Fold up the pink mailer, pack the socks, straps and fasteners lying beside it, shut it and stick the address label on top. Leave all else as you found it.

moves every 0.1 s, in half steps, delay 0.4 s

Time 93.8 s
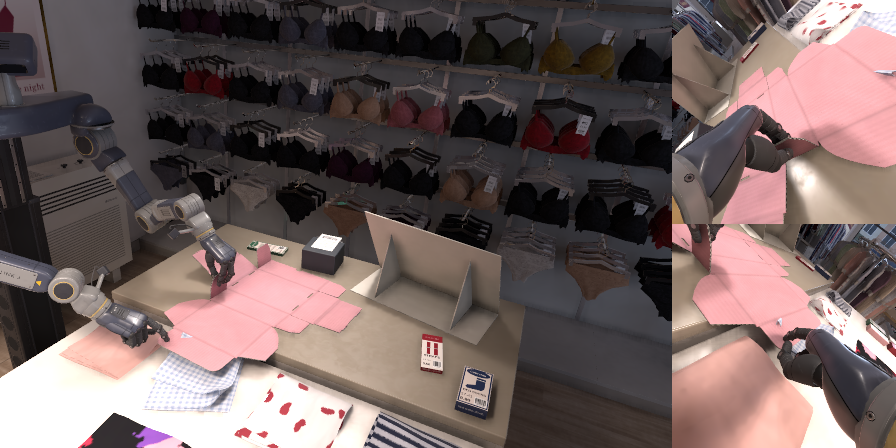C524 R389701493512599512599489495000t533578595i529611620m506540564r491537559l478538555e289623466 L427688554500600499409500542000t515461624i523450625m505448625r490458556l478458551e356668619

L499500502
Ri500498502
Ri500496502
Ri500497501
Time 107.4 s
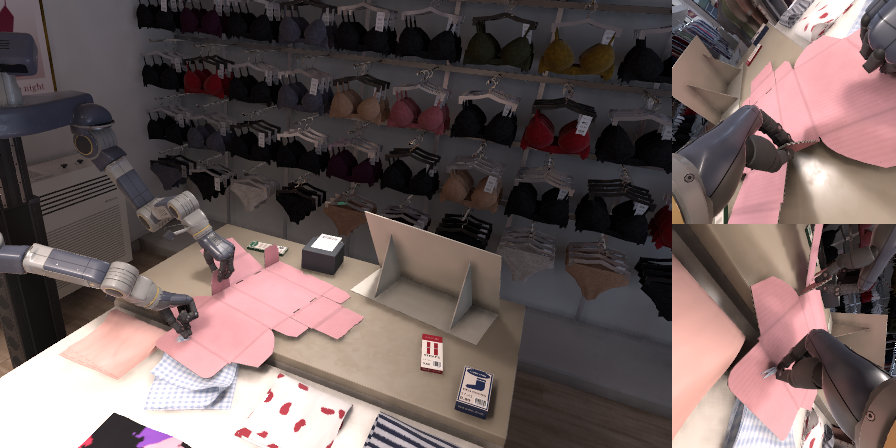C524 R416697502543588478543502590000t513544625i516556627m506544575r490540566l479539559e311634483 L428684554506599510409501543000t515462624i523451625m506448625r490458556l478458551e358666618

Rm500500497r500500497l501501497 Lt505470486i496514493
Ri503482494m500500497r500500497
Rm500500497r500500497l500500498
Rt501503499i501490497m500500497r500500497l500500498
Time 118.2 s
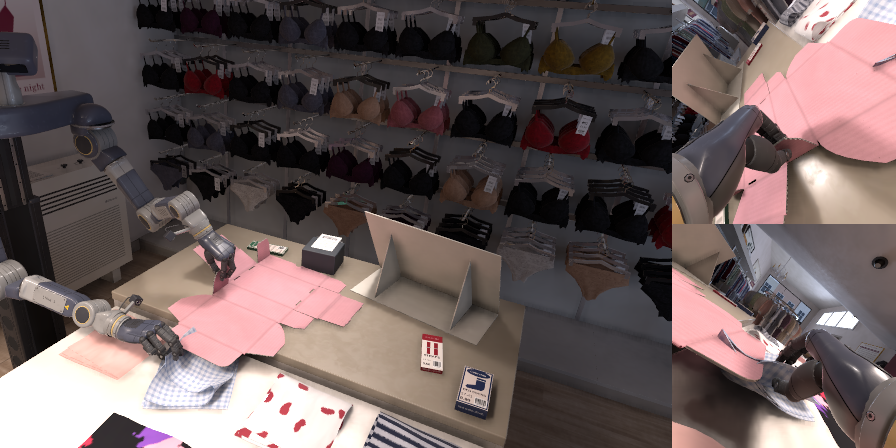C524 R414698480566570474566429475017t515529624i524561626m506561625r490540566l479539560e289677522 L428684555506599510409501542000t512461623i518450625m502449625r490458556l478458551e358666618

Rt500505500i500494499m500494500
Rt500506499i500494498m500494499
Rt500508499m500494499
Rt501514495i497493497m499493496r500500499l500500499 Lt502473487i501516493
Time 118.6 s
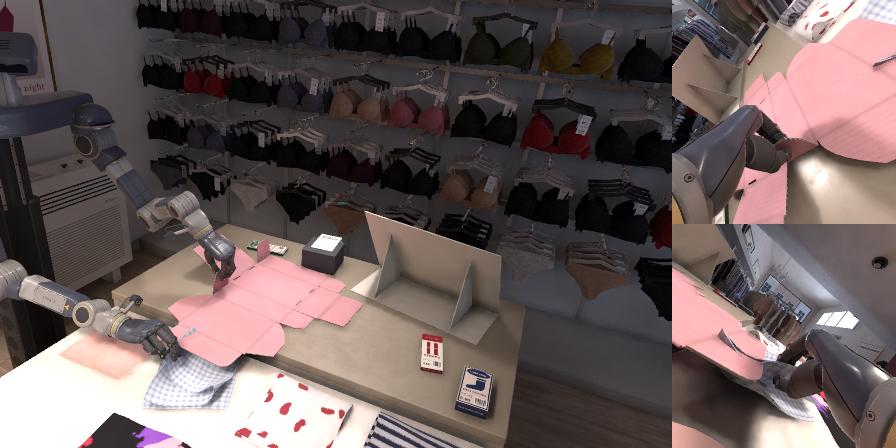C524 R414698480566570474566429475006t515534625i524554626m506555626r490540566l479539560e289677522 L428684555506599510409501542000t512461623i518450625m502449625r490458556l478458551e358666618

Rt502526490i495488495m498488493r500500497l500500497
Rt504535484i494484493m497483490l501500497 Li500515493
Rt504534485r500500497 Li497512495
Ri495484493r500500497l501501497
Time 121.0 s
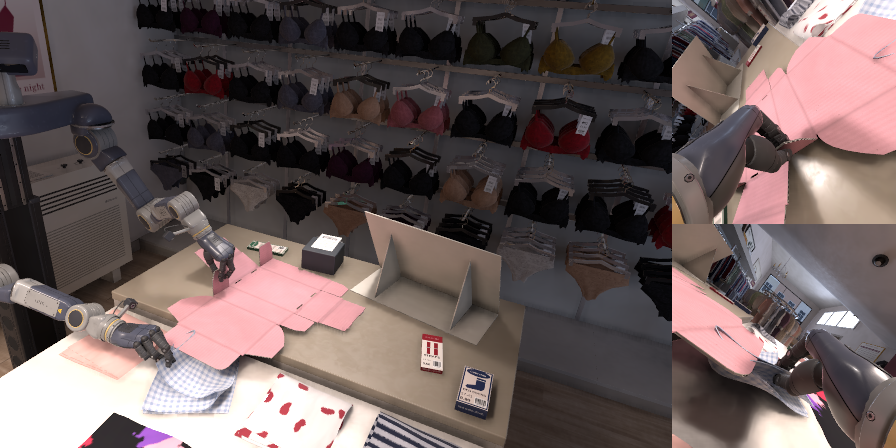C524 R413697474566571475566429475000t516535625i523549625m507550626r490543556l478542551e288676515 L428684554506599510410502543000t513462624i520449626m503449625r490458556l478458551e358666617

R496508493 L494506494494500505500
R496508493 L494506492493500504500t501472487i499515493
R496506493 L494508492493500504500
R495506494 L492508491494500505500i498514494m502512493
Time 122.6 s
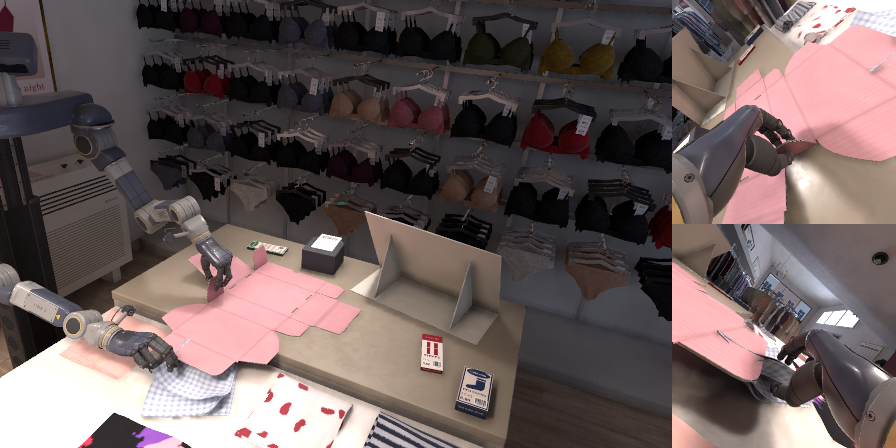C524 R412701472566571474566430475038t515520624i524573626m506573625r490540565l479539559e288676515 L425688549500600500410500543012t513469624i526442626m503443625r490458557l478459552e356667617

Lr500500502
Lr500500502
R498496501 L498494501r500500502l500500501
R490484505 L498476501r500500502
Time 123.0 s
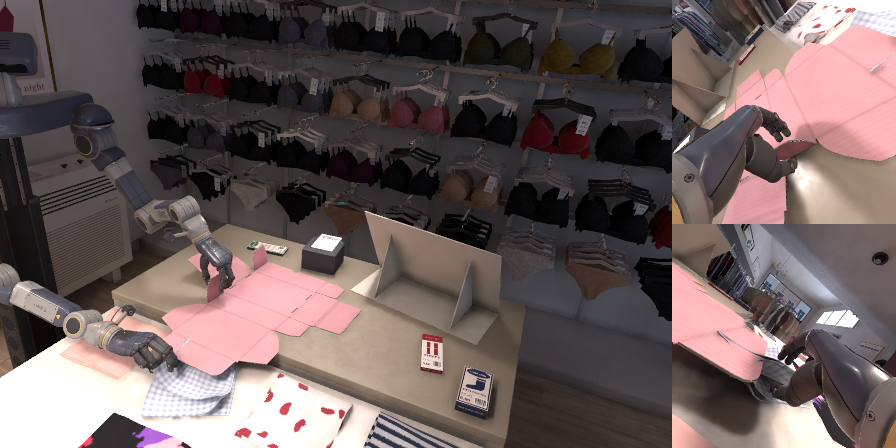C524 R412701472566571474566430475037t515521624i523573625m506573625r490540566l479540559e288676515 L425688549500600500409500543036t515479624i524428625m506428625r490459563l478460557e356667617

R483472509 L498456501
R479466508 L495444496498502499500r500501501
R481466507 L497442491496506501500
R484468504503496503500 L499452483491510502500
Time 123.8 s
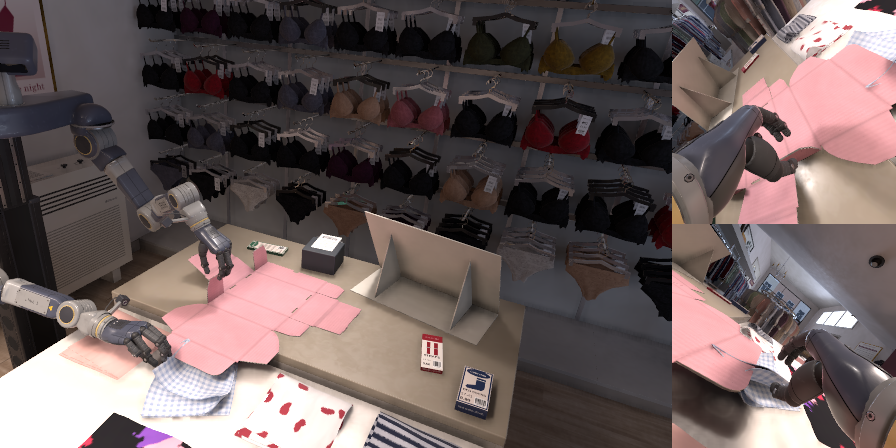C524 R408694473565571475567430475037t515521624i523573625m506572625r490540566l479540559e283677513 L425676548500600497411501545036t515479624i524428626m506428625r490460566l478460559e360664615

R493460489516480524500 L500472479487512500500
R491462487515478526500 L499478483489510501500
R490464486515480526500e515368408 L500488492494506500500
R490466491513484521500e516402446
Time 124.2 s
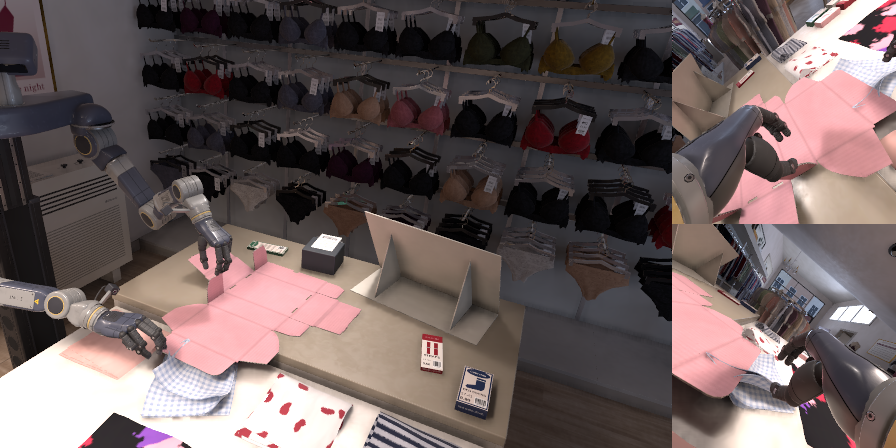C524 R405687472561578485574438476037t515521624i523573625m506572625r490540566l479540559e278671496 L425669542498599487415506553036t515479624i524428626m506428625r490460566l478460559e362662614

R496476499e514446475
R499488504503498503500e509482492
L497498503
hold
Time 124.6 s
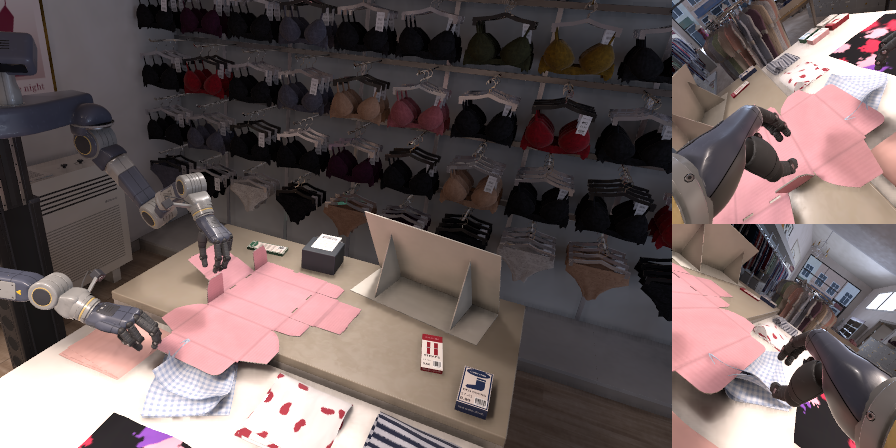C524 R403680469546589502587455482037t515521624i523573625m506572625r490540566l479540559e279645471 L426665538497598481419509558036t515479624i524428626m506428625r490460566l478460559e363660613

hold
hold
R501498504
hold
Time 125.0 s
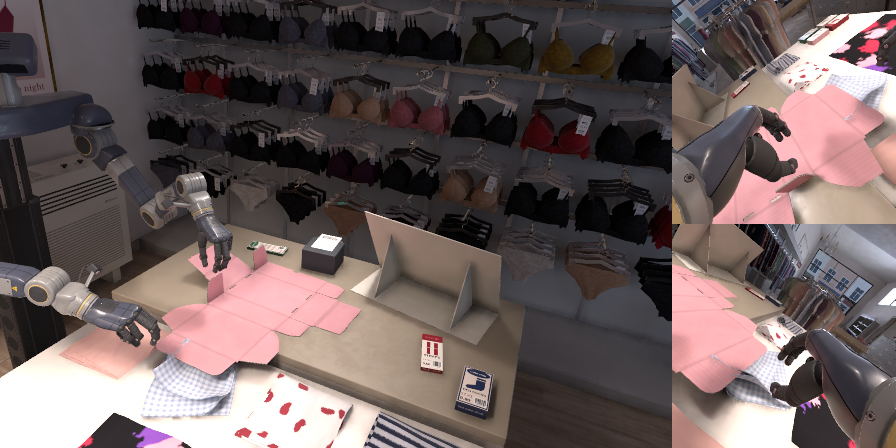C524 R403678469543590505589458483037t515521624i523573625m506572625r490540566l479540559e280639468 L426665539497598481419509558036t515479624i524428626m506428625r490460566l478460559e363661613

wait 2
Lt508497500i500493500m500497501
Lt533482496i501478499m500481504r500501508l500500502
R499498504 Lt549461483i503449487m500458501r498487538l499498522
Lt543444466i502442475m499439488r494442552l490470543
Lt513438456i501459477m498447480r493400522l484432533
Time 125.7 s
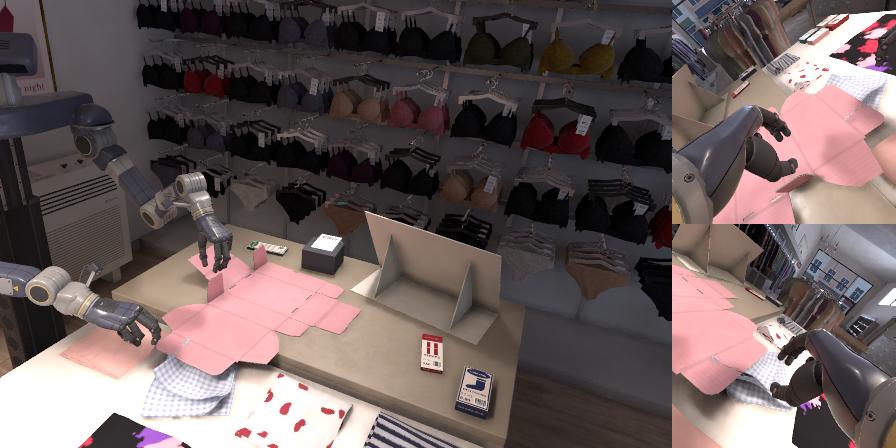C524 R403678470543590505589458483037t515521624i523573625m506572625r490540566l479540559e280639468 L426665539497598481419509558036t515479624i524428626m506428625r490460566l478460559e363660613

Lt488453466i500483487m498464478l483422501
Lt489478483i500493493l488449482
Lt491494497i501499499m500498497
Lt497505507i501508507m500536520r501513509l499500499
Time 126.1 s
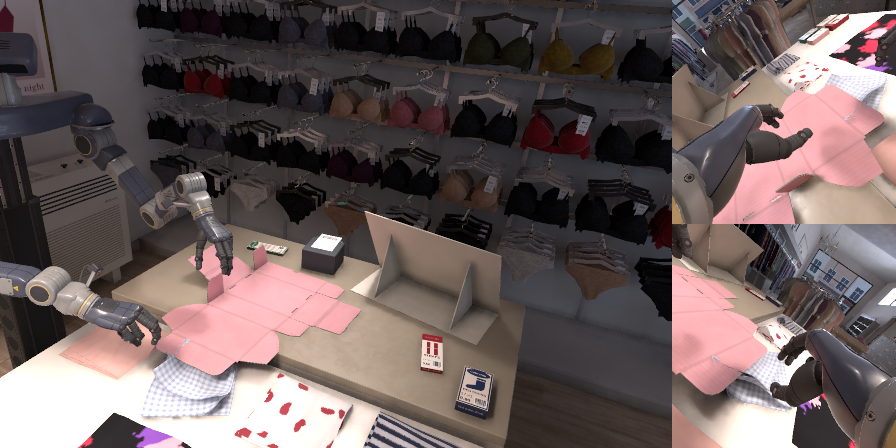C524 R403678470543590505589458483037t515521624i523573625m506572625r490540566l479540559e280639468 L426665539497598481419509557047t566443609i526378615m506384626r488445608l478456585e363660613

Lt491512514i502519515m501589511r504561516l504531517
Lt484518516i502523516m501602466r506596485l514572506
Lt477518511m501567439r506579444l517576470
Lt484511505i501508505r503535442l511547452
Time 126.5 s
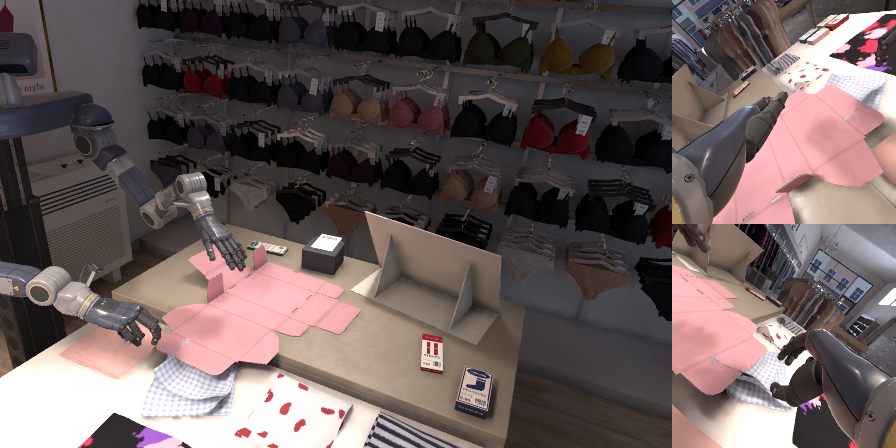C524 R403678470543590505589458483037t515521624i523573625m506572625r490540566l479540559e280639468 L426665539497598481419509558030t560398575i527359600m504349606r483361604l459379587e363660613

Lt492505501i500507504l506511464
Lt498503501i500506503m500499495r500499492l503500490
Ll501499496
Rt508504501i501506500m500502501 Lt500501500
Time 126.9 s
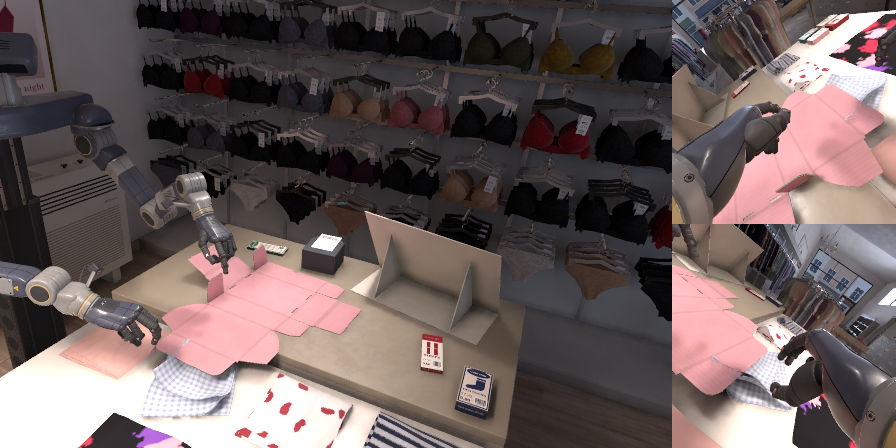C524 R403678470543590505589458483037t515521624i523573625m506572625r490540566l479540559e280639468 L426665539497598481419509557000t541416593i529382617m505459584r489459590l472452592e363660613

Rt533519497i502523499m500517503r500497508l500500502 Lt499501500l500500498
Rt549539483i503547489m500542501r498516541l499502522 Lt500500499l500500499
Rt542556466i502555478m499567484r494563552l490528543
Rt513561456i501540478m498555479r493596525l482572530
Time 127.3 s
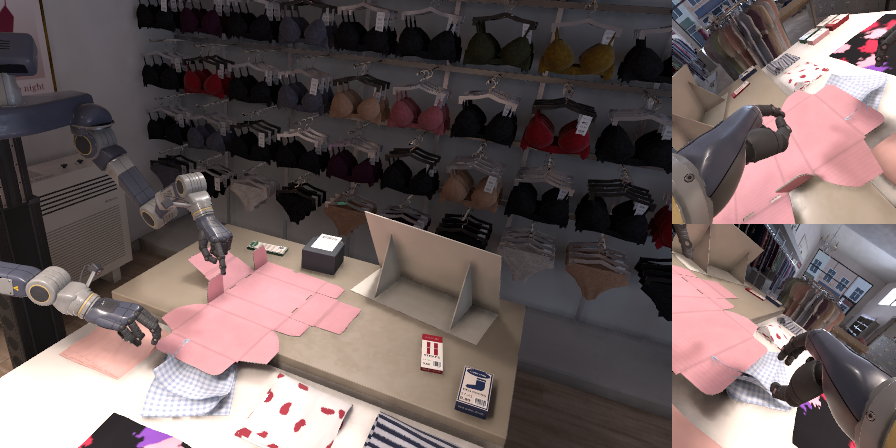C524 R403678470543590505589458483037t515521624i523573625m506572625r490540566l479540559e280639468 L426665539497598481419509558000t533421595i529390621m505460565r490462559l478463557e363661613

Rt489547464i500520486r495581493l483575505
Rt489522482i500508493m499510492r498540482l488547487 Lt500500501
Rt490507497i500501499m499500500l498514490
Rt495496508i501491508m500470516r501488508l500499500
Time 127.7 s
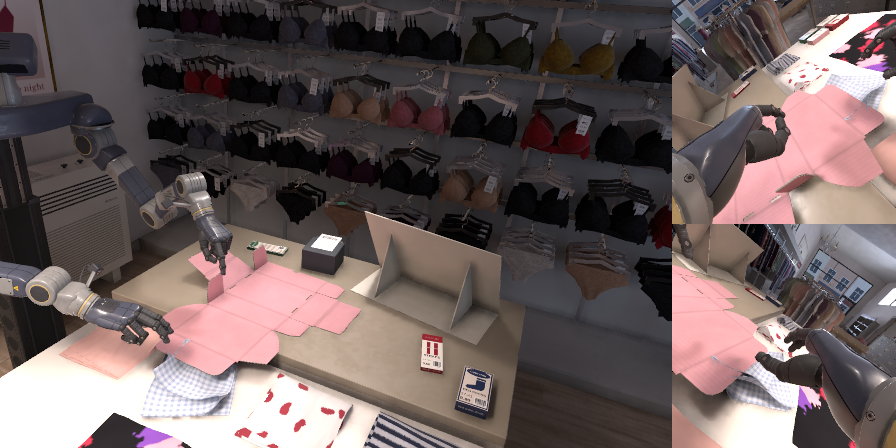C524 R403678470543590505589458483046t566558609i526619616m506617626r488557610l478543585e280639468 L426665539497598481419509558000t533422594i529390621m505459564r490463559l478463554e363660613

Rt491488515i502484513m500415509r504440516l505469513
Rt484481516i502474517m501399467r507405485l514430499
Rt481484511m501433440r506421445l517428467
Rt484489505m501478451r504464442l507456454
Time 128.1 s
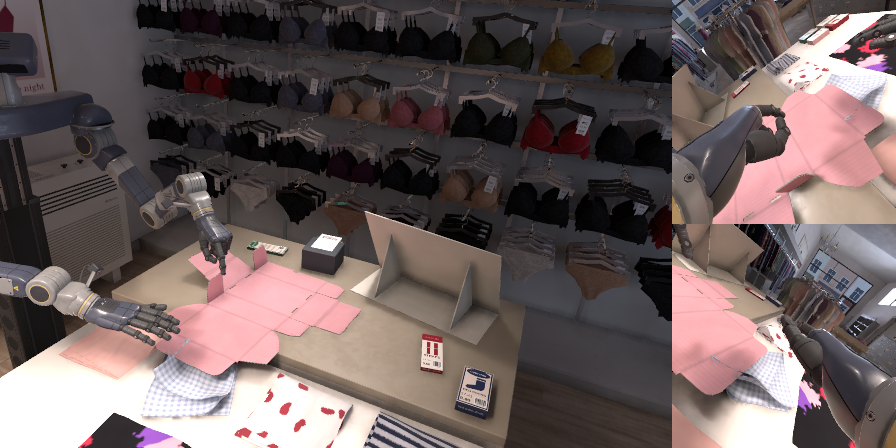C524 R403678470543590505589458483027t560602575i527640601m504648608r483638604l459617591e280639468 L426665539497598481419509558000t533422595i529390621m505459564r490463559l478463554e363660613

Rt491495502i500495502m500499480
Rt497497500m500500494l503500489
Rt500497501r500500497l501501495
R491504508501500502500t500498500l501501496 L483502495496502501500
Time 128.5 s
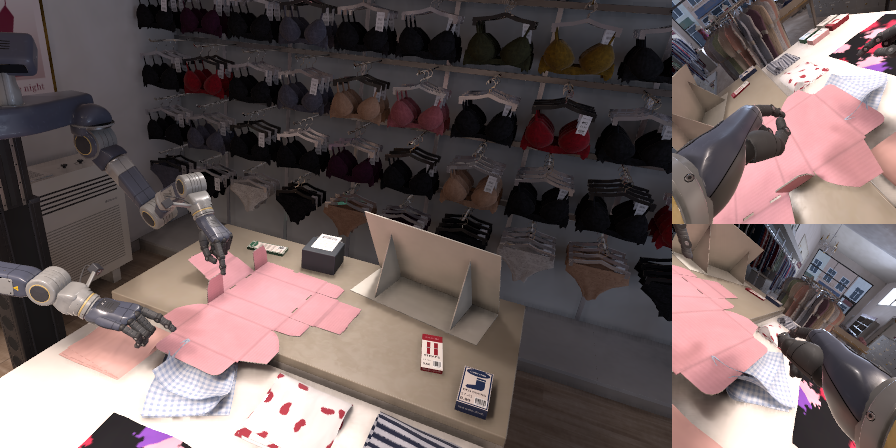C524 R403678470543590505589458483000t541585593i529615619m505541585r489541591l472547590e280639468 L426665539497598481419509558000t533422595i529390621m505459564r490463559l478463554e363660613

R479510513505498506500 L463506485491506503500
R469516518507498511500 L439512475486512506500e477522508
R464518522508500515500 L419516465483516507500
R462522530509498517500 L414528459480516511500
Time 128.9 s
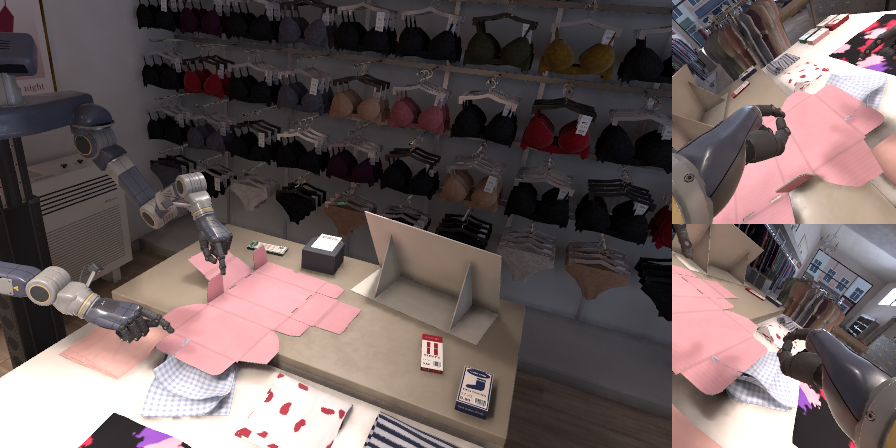C524 R403678470543590505589458483000t533579594i529610621m505540564r490537559l478536557e280639468 L426665539497598481419509558000t533422595i529390621m505459564r490463559l478463554e363660613

R460526530511498520500 L421540457480518511500
R462526528511498518500 L453560461483514509500
R465522525510498516500e493494496 L493584467489506507500
R471518520508500515500 L514582473494502506500
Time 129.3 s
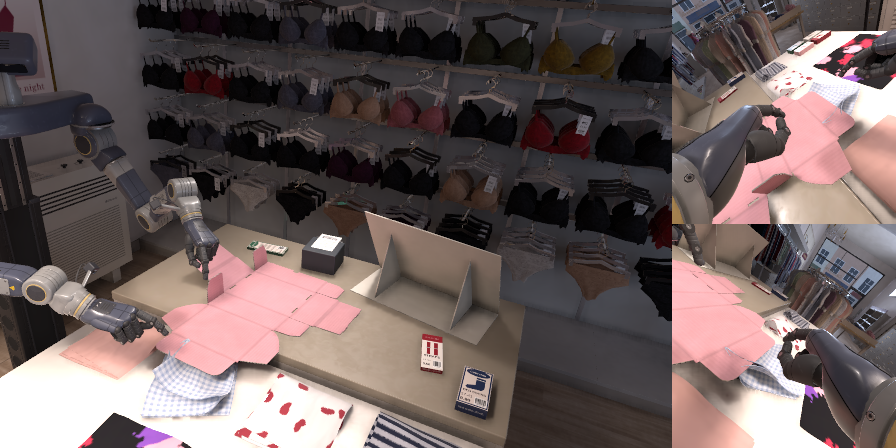C524 R397682473536593509592466482000t533578594i529610621m505540564r490537558l478537554e277639468 L413668532492596472423512563000t533422595i529390621m505459564r490463559l478463554e358666614

R478512518507500512500 L515562479494500505500
R486508512 L510534488
L502512499
hold
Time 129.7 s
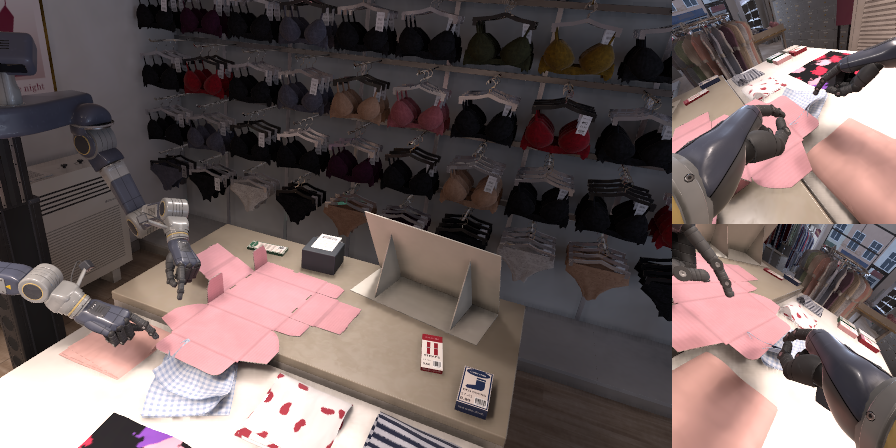C524 R388687479524596517596479481000t533578594i529610621m505540564r490537558l478537554e274639467 L403681523482591462428514568000t533422595i529390621m505460564r490463559l478463554e349672615

hold
hold
hold
hold
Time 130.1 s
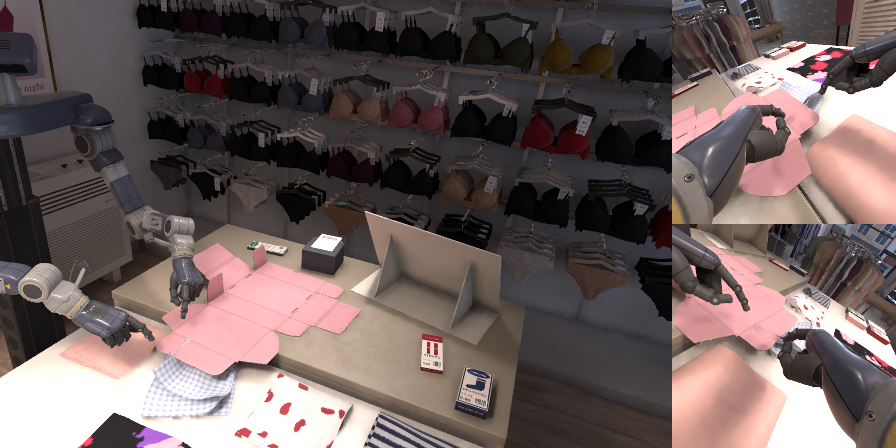C524 R385690481518596520597485480000t533578594i529610621m505540564r490537558l478537554e273639467 L405690519480589460428514568000t533422595i529390621m505460564r490463559l478463554e348672614

R498498501
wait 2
R501514502 L498518499
R503528503 L497538495
R503530505 L495544494
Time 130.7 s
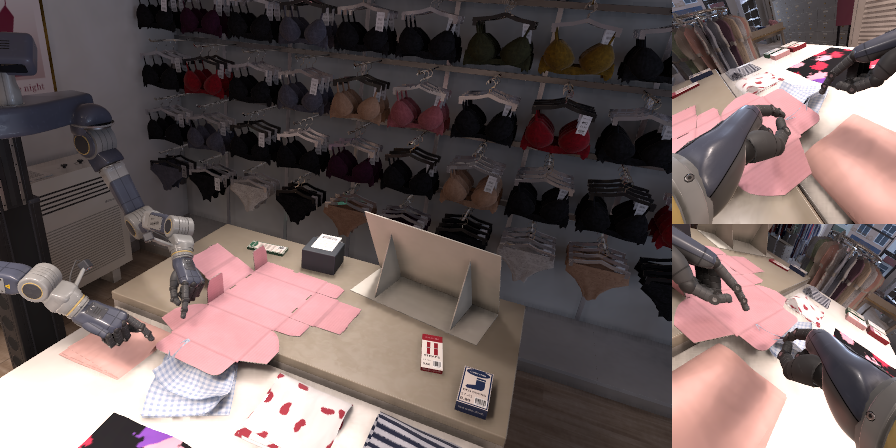C524 R385690481519596520597485480000t533578594i529610621m505540564r490537558l478537554e273639467 L405690520480590460428515568000t533422595i529390621m505460564r490463559l478463554e348672615

R502528507502500501500 L495538496
R502532507506498500500 L496528499
R502536507514498496500 L496520501
R502540507518498495500 L498510501
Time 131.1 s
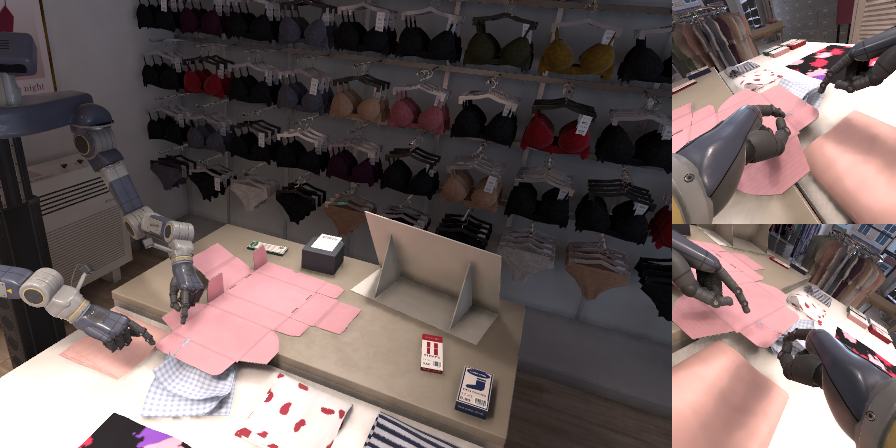C524 R386694481518596520597485480000t533578594i529610621m505540564r490537558l478537554e274641468 L405695519480590460428514568000t533422595i529390621m505460564r490463559l478463554e347673615

R500542508518498497500e506532521
R503528511513498498500e510522516
R506512514509498497500e509514511
R505500516509498498500e508508509
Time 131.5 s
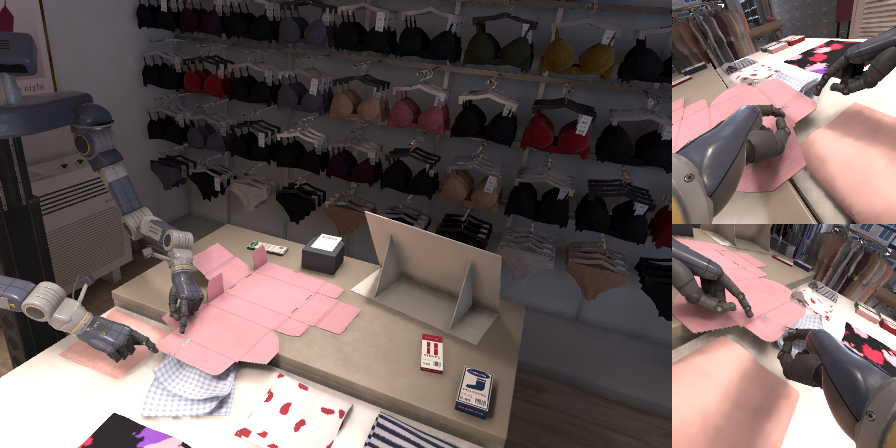C524 R387701483519594527597486480000t533578594i529610621m505540564r490537558l478537554e274645470 L404701518480590460428514568000t533422595i529390621m505460564r490463559l478463554e346674615

R505492512507500498500
R505484510504500499500
R503478511
R503474511
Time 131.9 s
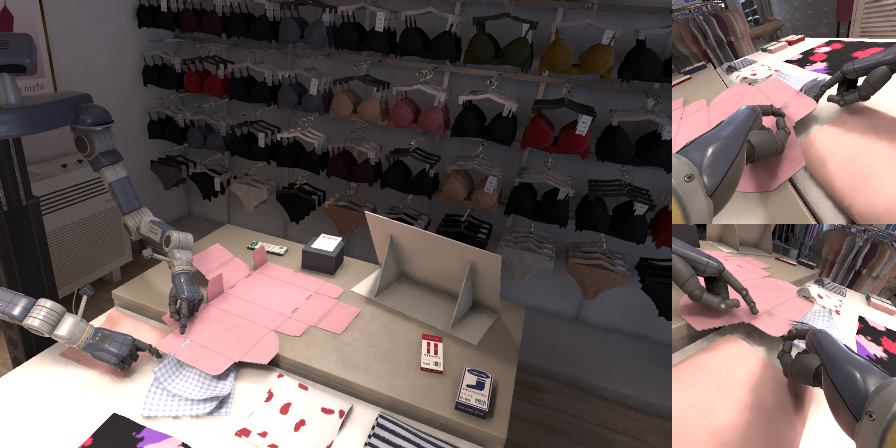C524 R388707485520591537597486481000t533578594i529610621m505540564r490537558l478537554e276651474 L404701518480590460428515568000t533422595i529390621m505460564r490463559l478463554e346674615

R503472511
R504472514502500499500
R505474516
R507478517i501500500 Li499500500
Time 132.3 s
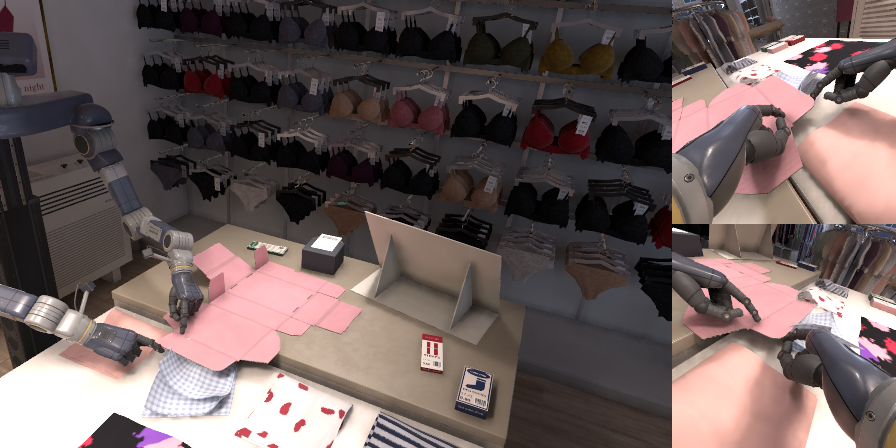C524 R389703487521590539597486481000t533578594i528609621m505540564r490537558l478537554e276650474 L404701518480590460428515568000t533422595i529390621m505460564r490463559l478463554e346674615

R508482521
R509482526e514484494 Li500501500
R512480531498498499500i502501500
R512482531496498501500
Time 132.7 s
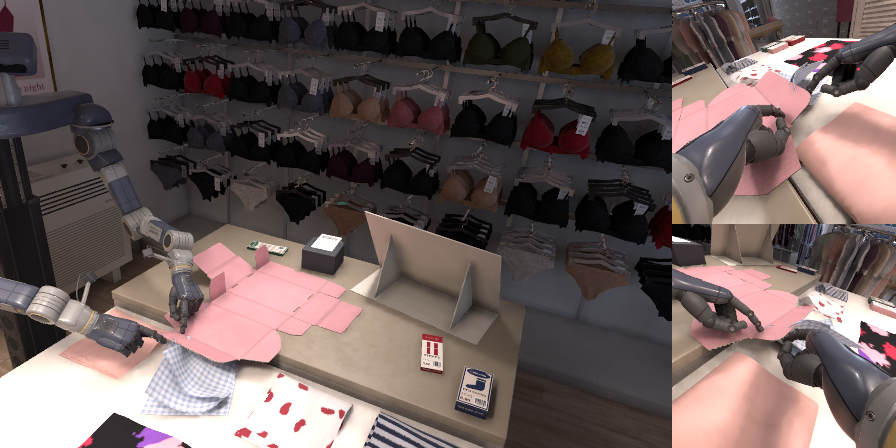C524 R390698490521589541597486480000t533578594i528609621m505540564r490537558l478537554e277648473 L404701518480590460428515568000t533422595i529390621m505460564r490463559l478463554e346674615

R512488531494500500500 Li502501501
R512494531494500500500i503501500
R510496528496498501500i503500500
R505498518498498501500 Li503501500
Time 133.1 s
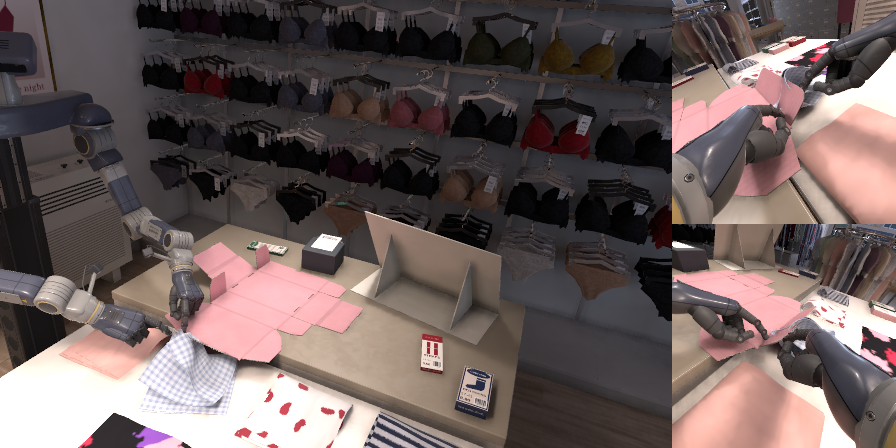C524 R392694494521589540597486480000t533578594i528610621m505540564r490537558l478537554e279645471 L405701518481589459428515567000t533422595i527390621m505460564r490463559l478463554e346674615

Ri504501500
hold
Ri505502499
Ri506501499 Li504500500
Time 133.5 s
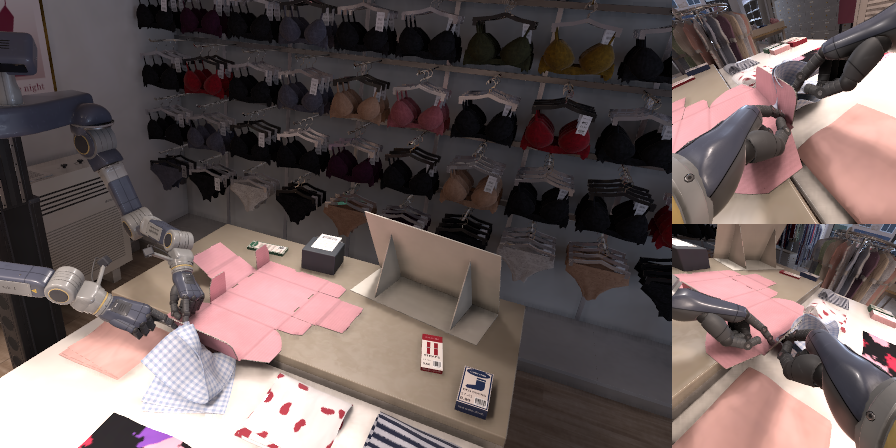C524 R394693498521591537597485479000t533578594i527609622m505540564r490537558l478537554e282643471 L405701518481589459427516567000t533422595i527390622m505460564r490463559l478463554e345674615

hold
Ri506502499
Li504500500
Ri506502498
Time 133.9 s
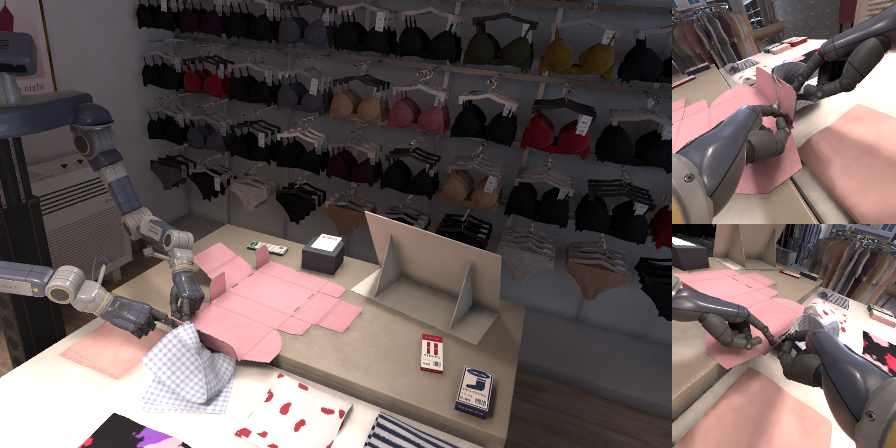C524 R394693499521591536597486479000t533578594i527610622m505540564r490537558l478537554e282643471 L405701518481589459427516567000t533422595i528390621m505460564r490463559l478463554e345674615

Ri506502498
R501498511 L492502498501504502500i504501500
R505496516496498501500i506500499 L493500502500496513500
R509494524491500502500e521484498 L494498505499490525500
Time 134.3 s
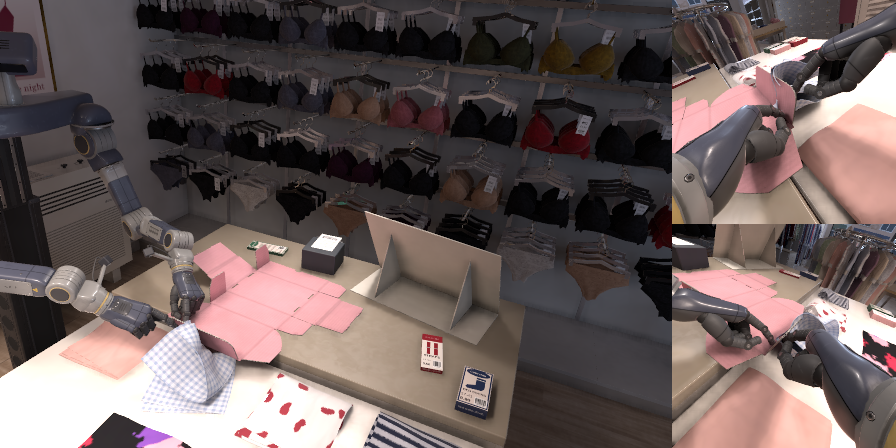C524 R394693499521591536597486479000t533578594i528610622m505540564r490537558l478537554e282643471 L405701519481589459427516567000t533422595i528390621m505460564r490463559l478463554e345674615

R512494531489500503500i505500500e527482500 L494496505496486528500
R513494533487498502500i505501500e530486503 L493496502494486527500
R510498535489498503500i504501500 L492498500493490523500
R509502532491498503500 L492500500493494517500
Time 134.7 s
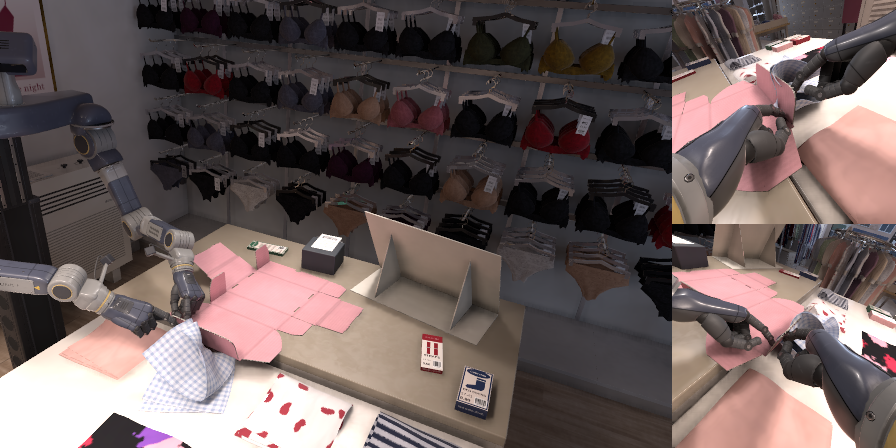C524 R395693499521592534597486479000t533578594i529610621m505540564r490537558l478537554e283642471 L405700519478588457424512564000t533422595i530389621m505460564r490463559l478463554e345674615

R508504528491498503500 L492500500495498509500i502502501
R508506523491498503500
R503506518 Li502503501
R501504511498496501500i503500500 L495498496
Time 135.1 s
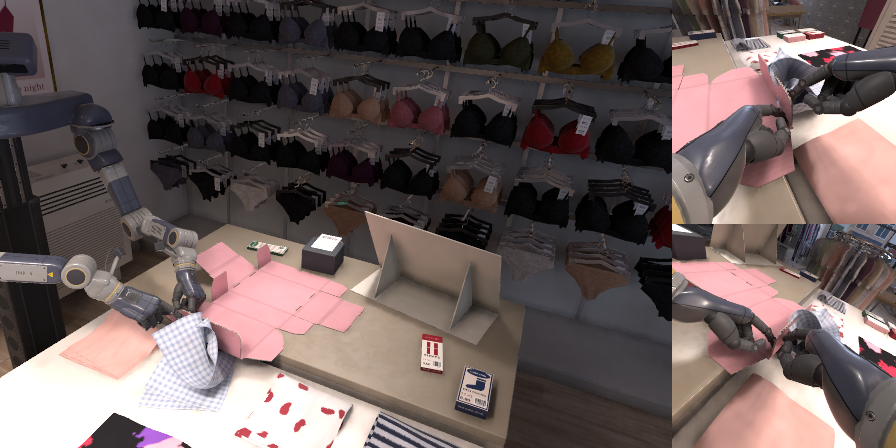C524 R398692504520594526596486478000t533578594i530610621m505540564r490537558l478537554e288640471 L404699519468580449416501555000t533422595i530390621m505460564r490463559l478463554e345674615

L495498496
Ri502499500 Li502503501
hold
Li503503501
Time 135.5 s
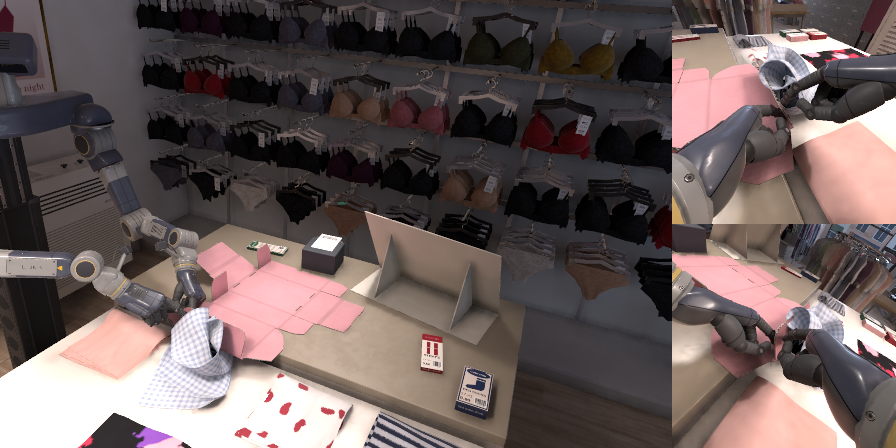C524 R399692507519596522597486478000t533578594i530611621m505540564r490537558l478537554e291640473 L404700520467578448415499553000t533422595i529389621m505460564r490463559l478463554e344675615

hold
hold
Ri502499501 L495498496500502500500
Ri501499501
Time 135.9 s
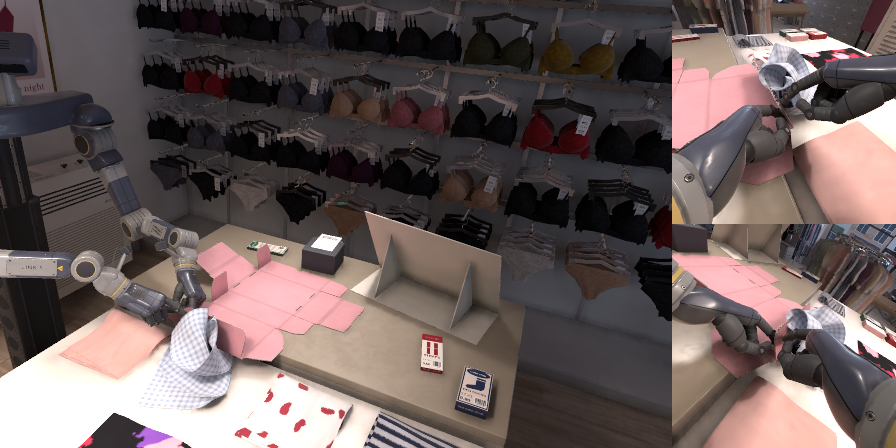C524 R399692507519596521597485479000t533578594i530610621m505540564r490537558l478537554e291640473 L404699520466578448415499553000t533422595i528390621m505460564r490463559l478463554e344674615

Li503503501
Ri501500500 L494498498
hold
hold
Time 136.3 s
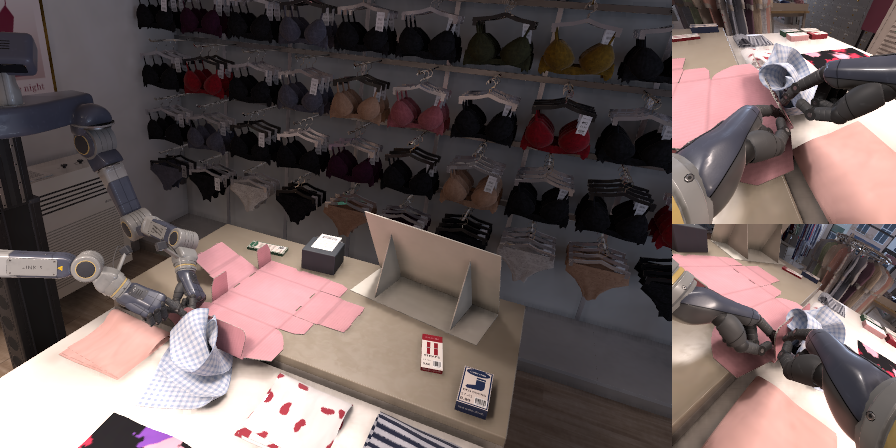C524 R399692507519596521597485479000t533578594i530610621m505540564r490537558l478537554e291640473 L404699519467578448415499553000t533422595i529390621m505460564r490463559l478463554e344674615

hold
hold
Ri502500499
R498504501502498501500
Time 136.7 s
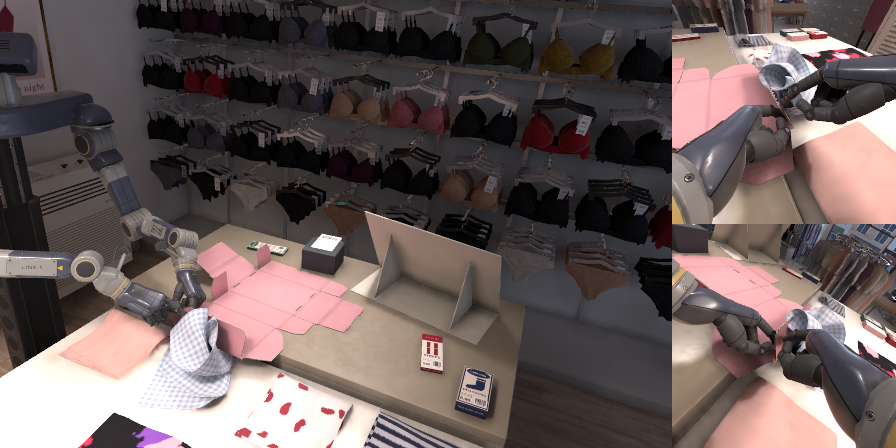C524 R399692507519596521597485479000t533578594i529610622m505540564r490537558l478537554e291640473 L404699520467578448415499553000t533422595i529390621m505460564r490463559l478463554e344674615

R491500489506498500500
R487498475513496500500
R487500469513496500500i501498501
R485504468511498499500e481496492 L496498499501504498500i501502500
R482508469507498498500e479500494 L498500501504504495500
R478508470504498499500e475504494 L501500504504504493500
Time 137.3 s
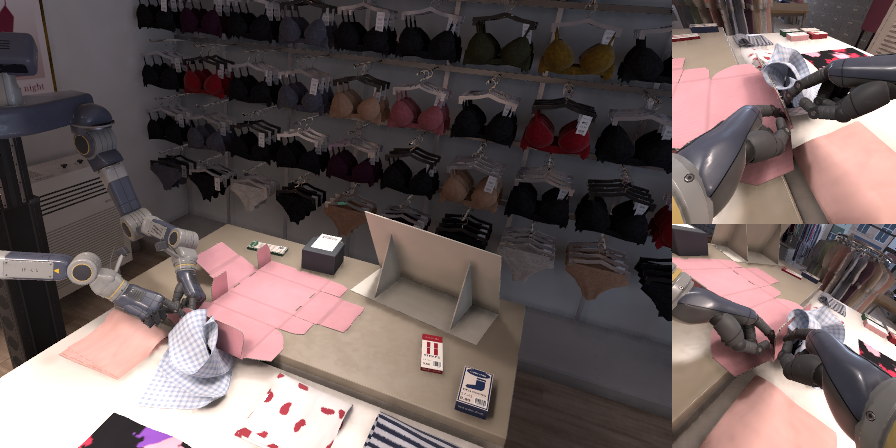C524 R398692505520595525597485479000t533578594i529611621m505540564r490537558l478537554e290640472 L404700519466578448415499553000t533422595i530391622m505460564r490463559l478463554e344674615

R466506473i500501500e466508494 L502500507505502491500i499498500
R455498476500500500500i499501500e457504491 L504498507505502491500i498498500
R445484483497502497500e445498488 L504500507505504491500i498498500
R440474492492506493500 L506498508505502491500
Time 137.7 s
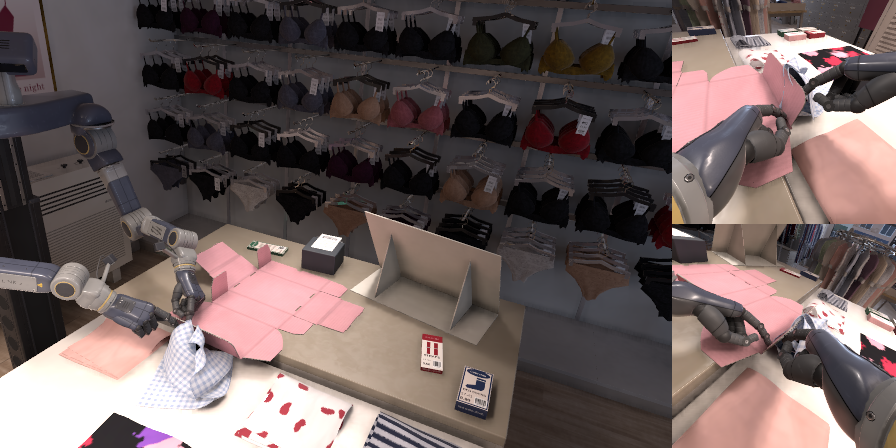C524 R395693498520592532597486480000t533578594i530608622m505540564r490537558l478537554e284639470 L404700519467580450416500555000t533422595i531393622m505460564r490463559l478463554e345674615

R446470507483510487500
R456472520477512480500e434562532
R463470524475514478500e439596563 L499500502
R467466519475516478500e449594572
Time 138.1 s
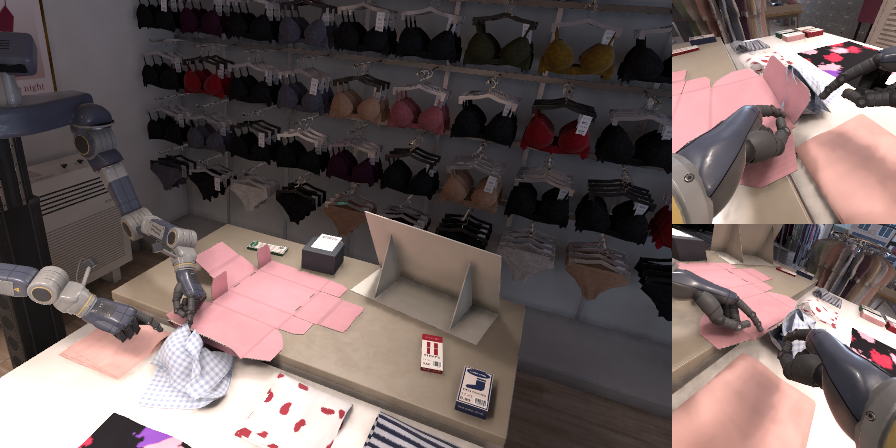C524 R385692493522593531596484479000t533578594i529609622m505540564r490537558l478537554e274640468 L405700521472584454418504557000t533422595i529390622m505460564r490463559l478463554e345674615

R473466515476514482500
R485480508486508490500 Li500499499
R495494503495502496500 Li500500499
hold
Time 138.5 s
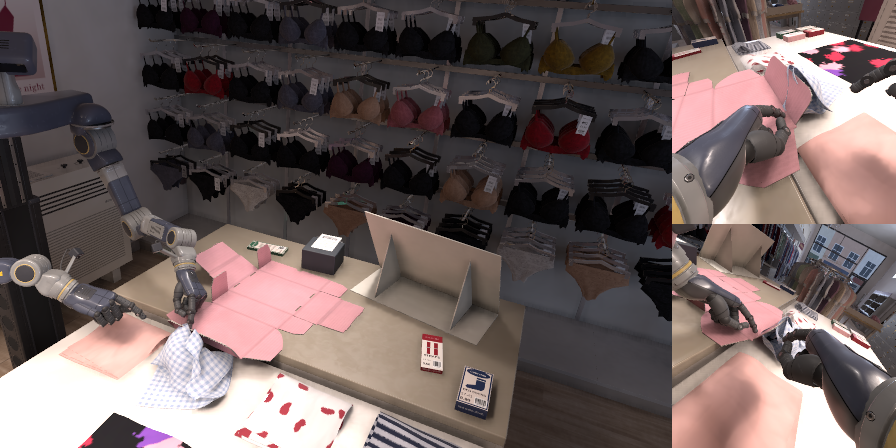C524 R376685496538591513590466474000t533578594i529609622m505540564r490537558l478537554e259652474 L405700521473585454418504557000t533422595i529390622m505460564r490463559l478463554e345674615

hold
Li500500501
hold
hold
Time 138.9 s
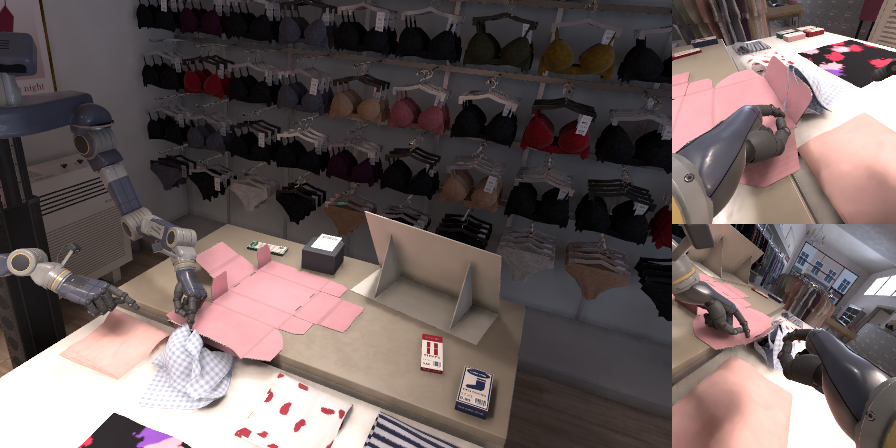C524 R373682496545589503586457472000t533578594i529609622m505540564r490537558l478537554e253662483 L405700521473585454418504557000t533422595i529390621m505460564r490463559l478463554e345674615

hold
hold
Rt500492509i499500500m500499505r500501501
R497498503t496466527i497499502m500502528l500501501 Li500499499
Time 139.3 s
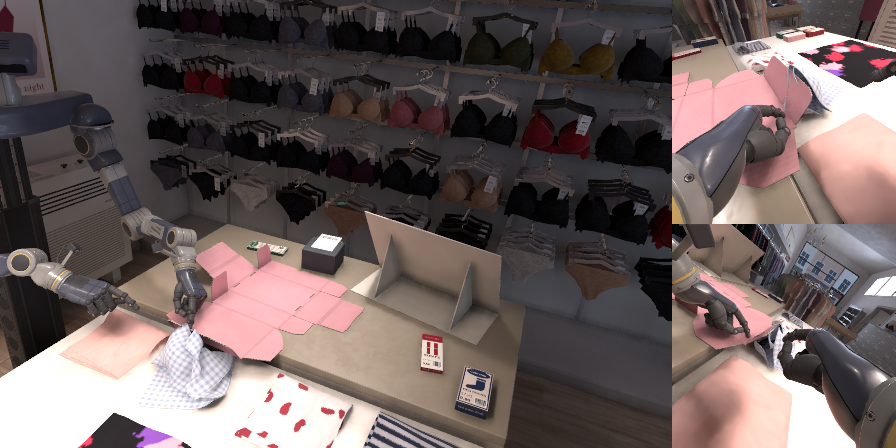C524 R373682496545589503586457473000t533578594i529609622m505540564r490537558l478537554e253662483 L405700521473585454418504557000t533422595i529390622m505460564r490463559l478463554e345674615

Rt490438531i495496503m500530554r500502504
Rt485430519i496496502m500554551r500501504l500501504 Li500501500
Rt486443503m501561529r500502505l501501503 Li500501500
Rt491466496m501539507r500501504l501501504
Rm501518500
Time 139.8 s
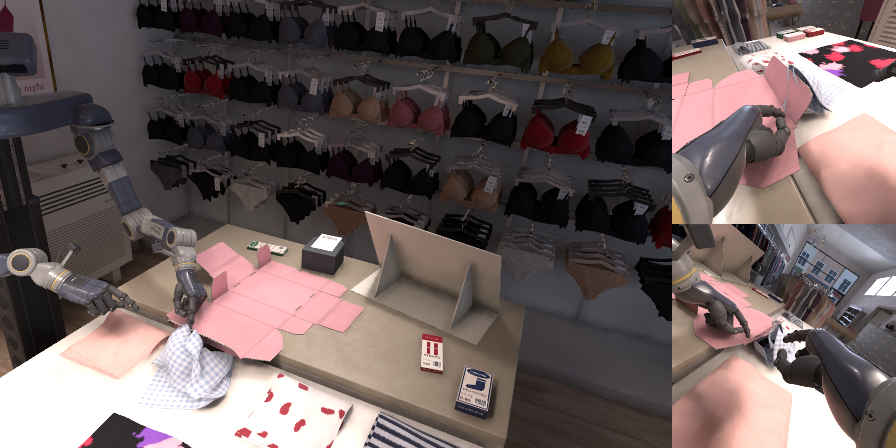C524 R373682496545589503586457473001t531559614i527610623m505538583r490538559l478538555e253662483 L405700521473585454418504557000t533422595i529390621m505460564r490463559l478463554e345674615

hold
Ri500503499
Rm500501500
R506498500502500501500t500501500i500501499m500499500
